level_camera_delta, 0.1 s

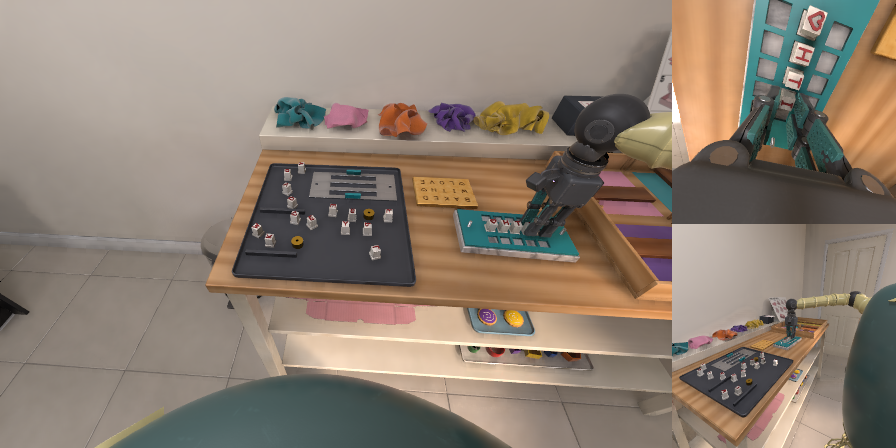R 432 463 434, 0 100 0, 12 0 99, 20. Camera 1353, 0 73 68, 100 0 0

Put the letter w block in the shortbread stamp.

R500500500500500500510
